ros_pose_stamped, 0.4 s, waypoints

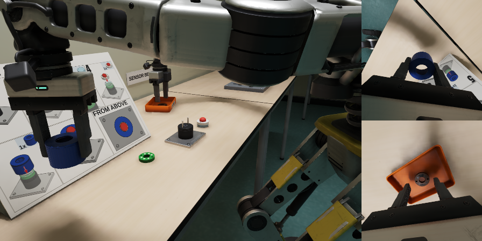R 482 -461 47, 0 0 -100, -48 -87 0, 60. L 608 208 146, 0 0 -100, 99 -11 0, 55. Base. Camera 429 561 320, -3 -93 -35, -100 4 -3
right_pose: {position: {x: 0.4815, y: -0.4614, z: 0.0467}, orientation: {x: 0.968, y: -0.250, z: 0.000, w: 0.001}}
right_gripper: {position: 0.0598}
left_pose: {position: {x: 0.6084, y: 0.2083, z: 0.1462}, orientation: {x: 0.745, y: 0.667, z: 0.000, w: 0.001}}
left_gripper: {position: 0.0550}
base: {forward: 0.0000, left: 0.0000, turn_left: 0.000}

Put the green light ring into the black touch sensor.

right_pose: {position: {x: 0.4732, y: -0.4080, z: 0.1100}, orientation: {x: 0.967, y: -0.253, z: 0.001, w: 0.000}}
right_gripper: {position: 0.0597}
left_pose: {position: {x: 0.6084, y: 0.2083, z: 0.1463}, orientation: {x: 0.745, y: 0.667, z: 0.000, w: 0.001}}
left_gripper: {position: 0.0462}
base: {forward: -0.0002, left: 0.0001, turn_left: 0.000}
